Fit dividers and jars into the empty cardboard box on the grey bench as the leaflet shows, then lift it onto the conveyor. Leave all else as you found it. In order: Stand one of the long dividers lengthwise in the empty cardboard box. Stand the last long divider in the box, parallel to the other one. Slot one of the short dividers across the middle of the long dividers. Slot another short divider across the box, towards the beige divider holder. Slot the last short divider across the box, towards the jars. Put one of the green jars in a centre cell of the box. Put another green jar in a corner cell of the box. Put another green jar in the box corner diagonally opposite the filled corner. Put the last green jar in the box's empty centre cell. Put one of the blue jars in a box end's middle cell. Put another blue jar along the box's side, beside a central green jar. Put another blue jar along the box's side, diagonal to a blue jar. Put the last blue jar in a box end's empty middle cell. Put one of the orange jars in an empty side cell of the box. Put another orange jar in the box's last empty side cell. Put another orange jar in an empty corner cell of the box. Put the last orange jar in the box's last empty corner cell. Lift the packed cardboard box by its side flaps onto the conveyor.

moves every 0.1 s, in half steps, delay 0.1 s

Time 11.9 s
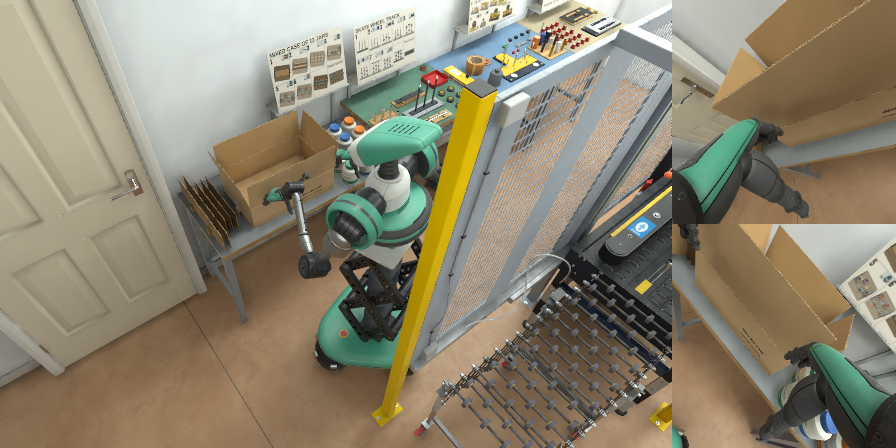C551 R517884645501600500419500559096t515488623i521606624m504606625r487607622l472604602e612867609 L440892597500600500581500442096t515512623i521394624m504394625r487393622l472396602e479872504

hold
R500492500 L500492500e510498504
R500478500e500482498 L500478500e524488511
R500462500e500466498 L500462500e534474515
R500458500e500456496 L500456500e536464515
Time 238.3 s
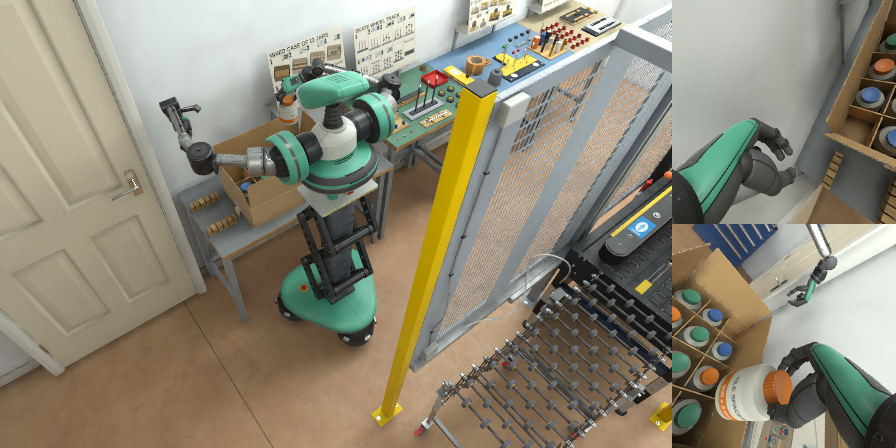C551 R438832700473592527411487456048t515514624i524576625m506578625r490542556l478542551e553813702 L338845656502597474509474404016t515469624i524438625m506437625r490460566l479461559e378797573

R390540421502484502500
R392550425500486502500
R394556427500488502500
R398564429500488502500e401524473
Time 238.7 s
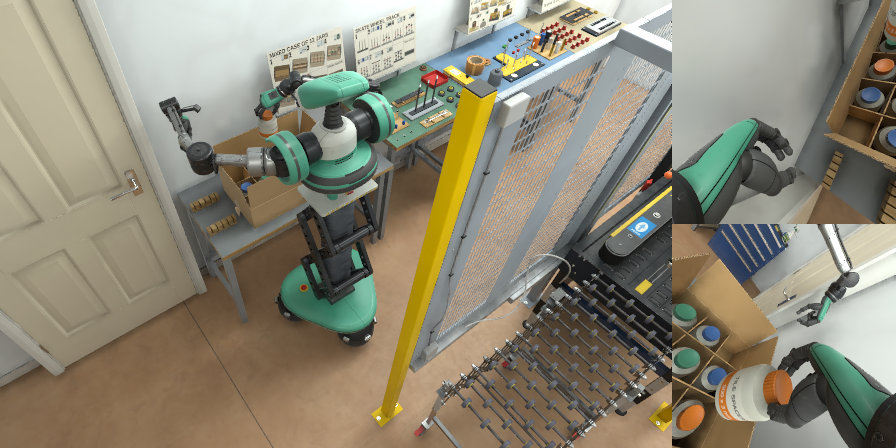C551 R418841686470592525416487448048t515514624i524576625m506578625r490542556l478542551e530819700 L338845655502597474509474404016t515469624i524438625m506437625r490460566l479461559e378797573

R400570431500488502500e405522466
R404580436502492502500
R407586442502494502500
R413594450
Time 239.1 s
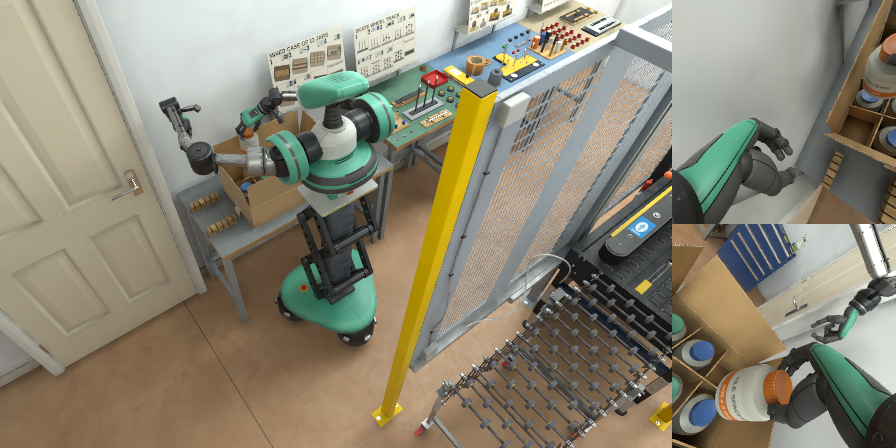C551 R397856671469592523419487442048t515514624i524576625m506578625r490542556l478542551e510824692 L338845655502597474509474404016t515469624i524438625m506437625r490460566l479461559e378797573

R421594462
R441582474t500524496m500489497r500501500
R462560487
R484534496
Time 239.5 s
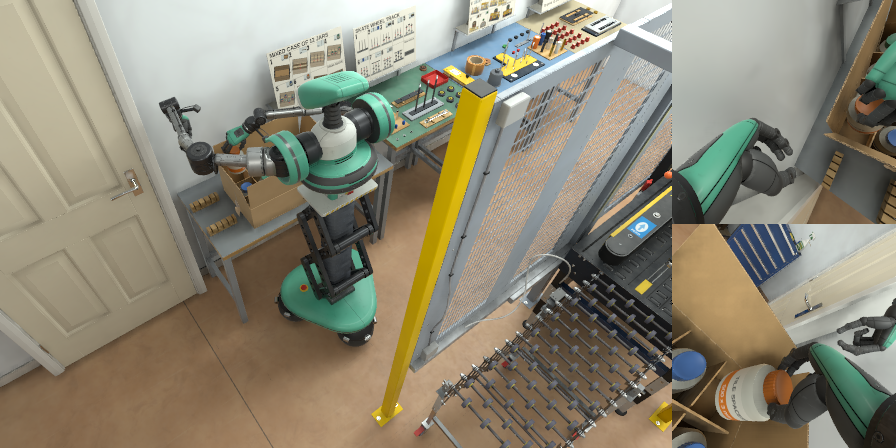C551 R382873663469592522420487441048t515514625i524576625m506578625r490543556l478542551e498829680 L338845655502597474509474404016t515469624i524438625m506437625r490460566l479461559e378797573

hold
hold
hold
hold
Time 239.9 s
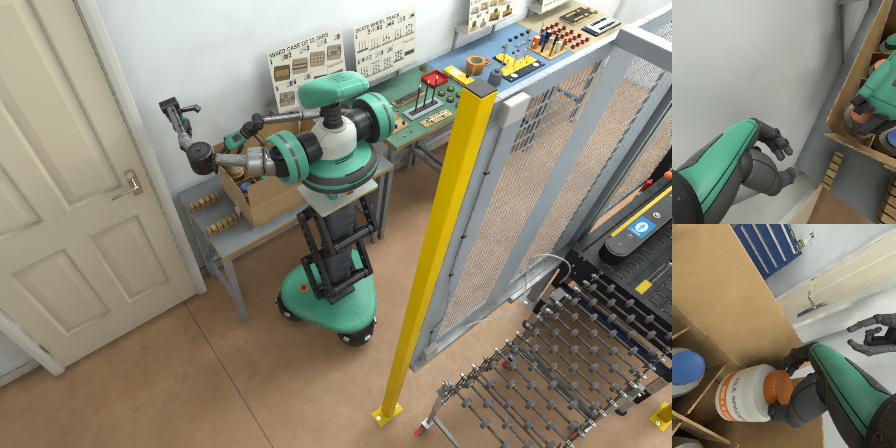C551 R381876663468592523420486442048t514514625i524576625m506578625r490543556l478542551e497829680 L338845655502597474509474404016t515469624i524438625m506437625r490460566l479461559e378797573

hold
R502520506
R502544512500500498500e494498498
R502570510e488492496
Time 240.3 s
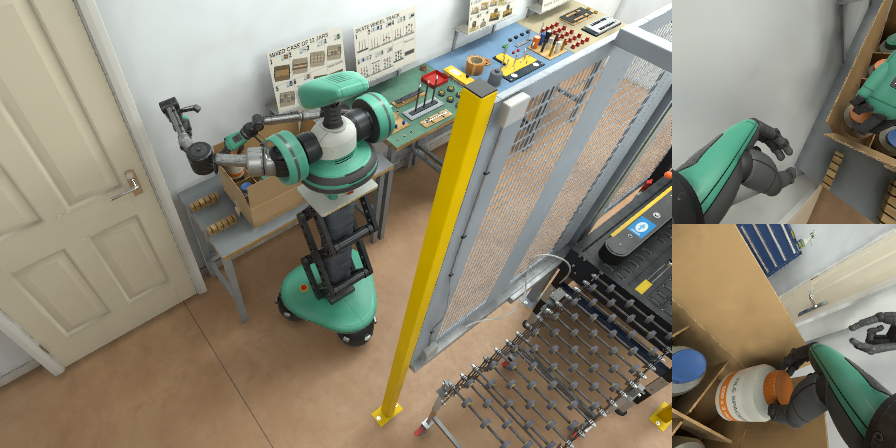C551 R381882664469592523420487442048t514514625i524575625m506578625r490543556l478542551e497830679 L338845655502597474509474404016t515469624i524438625m506437625r490460566l479461559e378797573

R500580506e484500488
R502592502e487520472
R502592500e485532460
R502578500e487532458
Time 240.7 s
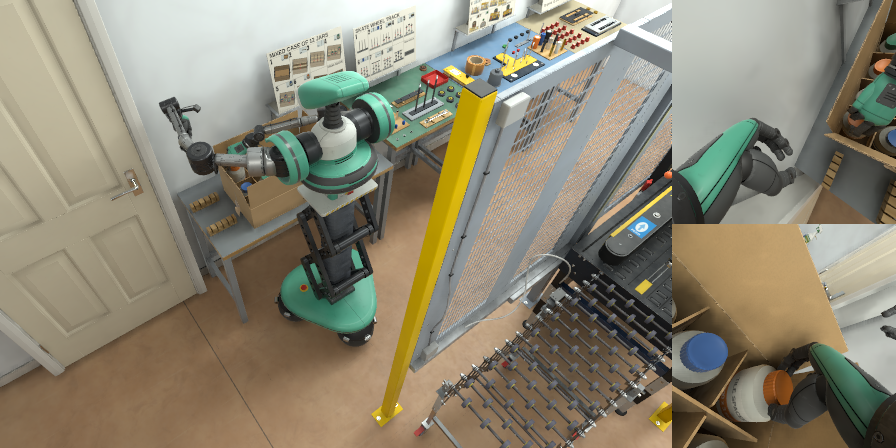C551 R381899665469592522420487442048t514514625i524575625m506578625r490543556l478542551e494833674 L338845655502597474509474404016t515469624i524438625m506437625r490460566l479461559e378797573

R502560500e487526462
R502542500t502525495i498488498e489516472
R500526500e491510480
R500512500
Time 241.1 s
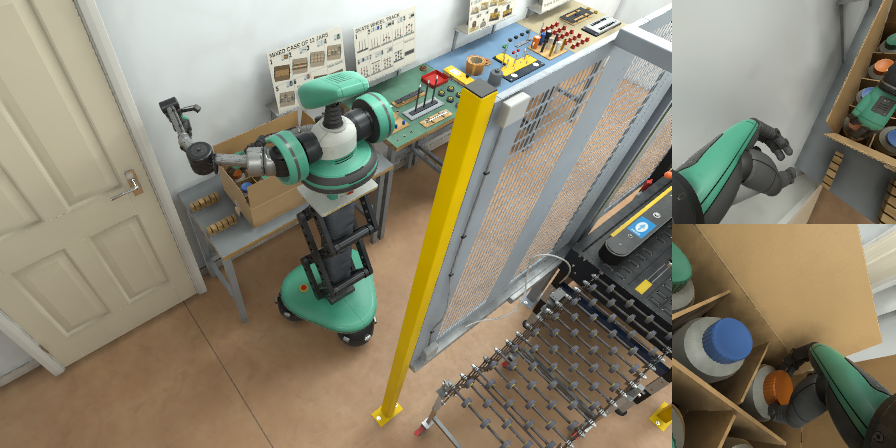C551 R381909665469592522420487442048t514514625i524576625m506578625r490543556l478542551e492836667 L338845655502597474509474404016t515469624i524438625m506437625r490460566l479461559e378797573

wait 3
Rt502518497i499491498m500491498
R502502500t501506500i500497500m500497500
Rt500499500i500501500m500501500
Rt500499500i500501500m500501500
Rt500499500i500502500m500502500
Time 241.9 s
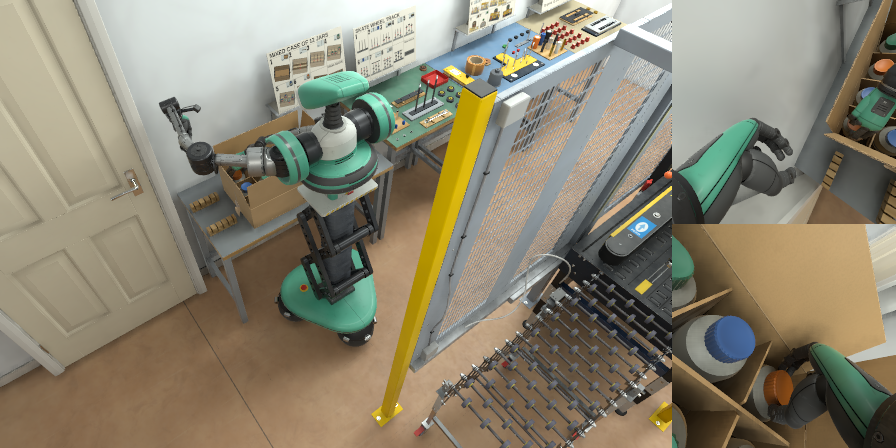C551 R381909665469592522420487442051t514512625i524577626m506579625r490543556l478542551e492837667 L338845655502597474509474404016t515469624i524438625m506437625r490460566l479461559e378797573

Rt500498500i500502500m500502500
Rt501495500i500507500m500505500r500499501l500499501
Rt501497500i500506500r500500503
Ri500504500m500502500r500498506l500499504
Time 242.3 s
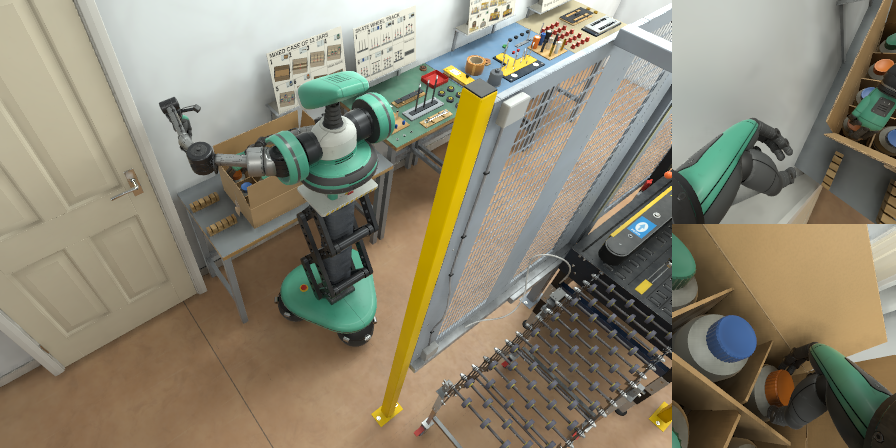C551 R381910665469592522420487442058t514509625i524582626m506583625r490543557l478541551e492837667 L338845655502597474509474404016t515469624i524438625m506437625r490460566l479461559e378797573

Rt501501500r500499504l501499503
R498494500r500497504l501499506 L504496502
R498476500r500498504 L520482513
R500452498l500499504 L541472525t500504500i500496500m500496500
